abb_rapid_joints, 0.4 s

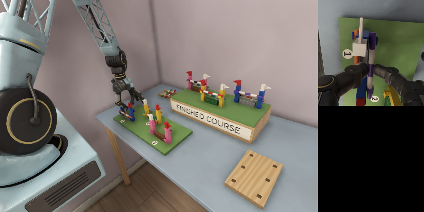R joints -36 36 -1 120 1 25 35, 514 329 94, 0 0 -100, 100 1 0, 4, tips 0 -15 175, 30 94 176, 0 13 177, -30 95 176. Torso joints 500. Base. Camera 114 -432 544, 56 66 -50, 72 -69 -12
MoveAbsJ [-36.4,35.5,-0.6,119.5,0.9,24.6,34.8], vmax, fine, tool0;
g_MoveTo 4.1;
Set_thumb [0.0,-14.8,175.0];
Set_index [30.3,94.1,176.0];
Set_middle [0.0,12.5,177.3];
Set_ring [-30.3,94.9,176.1];
Set_torso [499.7];
Set_base [0.0,0.0,0.0];

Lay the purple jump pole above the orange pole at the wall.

MoveAbsJ [-36.4,35.7,-0.6,119.5,0.9,24.4,34.8], vmax, fine, tool0;
g_MoveTo 0.0;
Set_thumb [0.0,-5.8,171.0];
Set_index [30.3,94.2,175.9];
Set_middle [0.0,-2.0,171.3];
Set_ring [-30.3,94.6,176.3];
